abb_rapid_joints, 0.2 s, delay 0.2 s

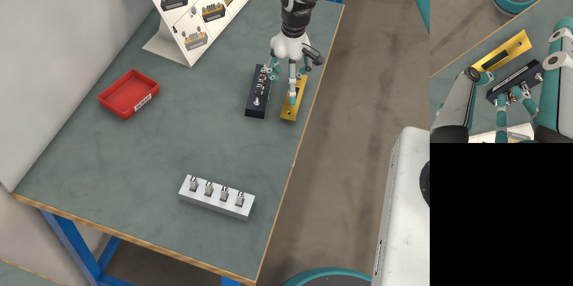R joints 51 55 89 0 36 -55, 429 -449 947, 0 0 -100, 100 8 0, 39, tips 0 -27 147, 112 -37 130, 17 23 147, -16 22 147, -111 -36 131. Torso joints 863. Base. Camera 305 443 1783, 21 -57 -80, -94 -35 0
MoveAbsJ [50.6,54.6,89.2,0.0,36.3,-55.3], vmax, fine, tool0;
g_MoveTo 39.0;
Set_thumb [0.0,-27.2,146.6];
Set_index [112.3,-36.8,129.7];
Set_middle [16.6,22.8,147.1];
Set_ring [-15.7,22.1,147.2];
Set_little [-111.3,-36.0,130.7];
Set_torso [862.7];
Set_base [0.0,0.0,0.0];

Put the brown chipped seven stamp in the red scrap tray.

MoveAbsJ [47.3,57.5,82.2,-0.4,40.2,-54.0], vmax, fine, tool0;
g_MoveTo 28.8;
Set_thumb [0.0,-22.3,146.3];
Set_index [112.8,-37.0,129.1];
Set_middle [12.5,17.3,146.6];
Set_ring [-13.3,18.4,146.6];
Set_little [-112.8,-36.6,129.1];
